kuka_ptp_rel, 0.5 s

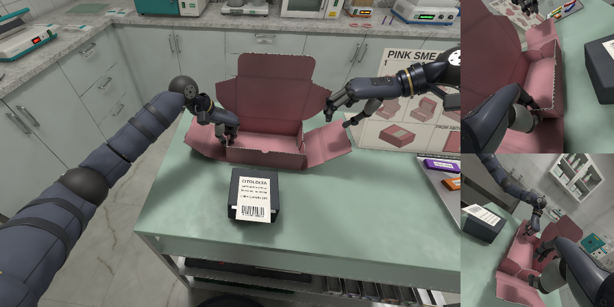R joints 71 65 -60 87 126 -70 -57, 542 -278 1038, 8 28 -96, 27 92 29, 33, tips 15 23 124, 23 71 125, 6 71 125, -10 40 66, -21 39 59. L joints 58 16 -49 76 72 -77 -24, 583 7 905, -11 -4 -99, -37 93 0, 0, tips 11 -39 123, 17 -48 124, 6 -45 63, -10 -43 55, -22 -42 51. Torso joints 672. Base. Head 0 49. Camera 125 1 1381, 66 0 -75, 0 -100 0

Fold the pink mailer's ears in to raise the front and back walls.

R: PTP_REL {A1 -12.93, A2 10.59, A3 1.33, A4 -3.45, A5 14.57, A6 8.51, A7 -15.75}
R: GRIP(33.9)
L: PTP_REL {A1 -0.10, A2 -0.14, A3 -0.01, A4 -0.63, A5 0.07, A6 0.25, A7 -0.51}
